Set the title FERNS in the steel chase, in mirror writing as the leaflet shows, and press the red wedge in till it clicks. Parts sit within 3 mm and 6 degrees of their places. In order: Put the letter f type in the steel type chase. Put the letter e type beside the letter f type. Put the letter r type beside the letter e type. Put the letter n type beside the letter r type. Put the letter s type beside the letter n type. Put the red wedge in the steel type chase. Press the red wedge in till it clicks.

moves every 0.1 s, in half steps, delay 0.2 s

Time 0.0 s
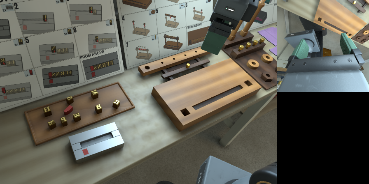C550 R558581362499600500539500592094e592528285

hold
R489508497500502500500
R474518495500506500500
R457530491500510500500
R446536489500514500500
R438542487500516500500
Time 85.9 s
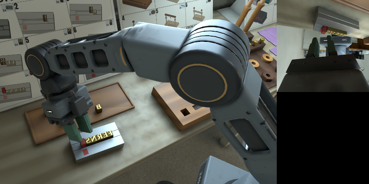C550 R487636324538582458555517582025e536557313

R497500499507472519500
R497500499507472519500
R497500499506472517500
R497500499506472517500
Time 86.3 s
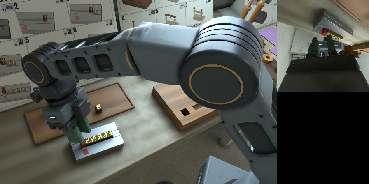C550 R487637324534589470533518592025e538553310

R497500499506470517500
R497500499507470519500
R496502498507472519500
R496502498506472517500
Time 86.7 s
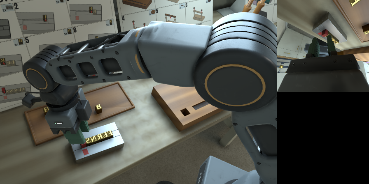C550 R486637324529594479514517598025e541550307

R496500498506472517500
R496500498506472517500
R498500497506470517500
R496500498506470517500
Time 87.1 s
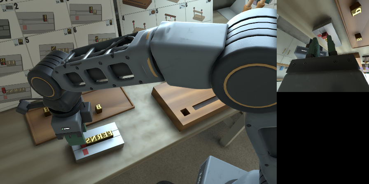C550 R485637323518598490489512599025e544546304

R496500498507472519500
R496500498507472519500
R498506497505476516500
R499514498503482512500
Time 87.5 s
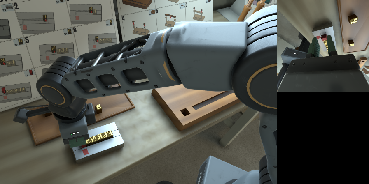C550 R484637323506600497467505594025e548542301

R500516500501490506500
R500514500
R500510500
hold
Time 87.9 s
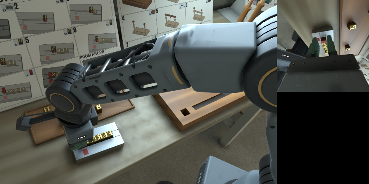C550 R484640323499600500456500590025e550541300

R500500500
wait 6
R500506500
R500510500
R500516500
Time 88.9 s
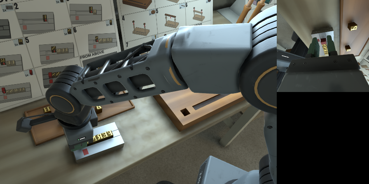C550 R484641322499600500456500590025e550541301

R500518500
R502518499
R499512498
R499506498
